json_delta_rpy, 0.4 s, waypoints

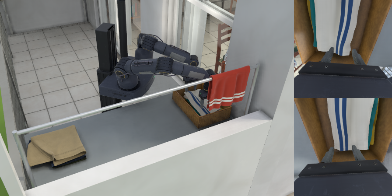R 608 -148 912, 1 0 -100, 72 70 0, 59. L 471 -6 912, 1 0 -100, -71 -71 0, 60. Base. Camera 756 -1735 2143, -27 75 -60, 94 33 0

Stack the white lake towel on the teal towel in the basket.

{"right": {"position": {"x": -35.2, "y": -17.1, "z": 89.8}, "rotation": {"roll": -0.2, "pitch": -0.1, "yaw": -15.2}, "grip": 0.51}, "left": {"position": {"x": -3.3, "y": 28.9, "z": 90.3}, "rotation": {"roll": -0.5, "pitch": 0.0, "yaw": -15.7}, "grip": 0.51}}
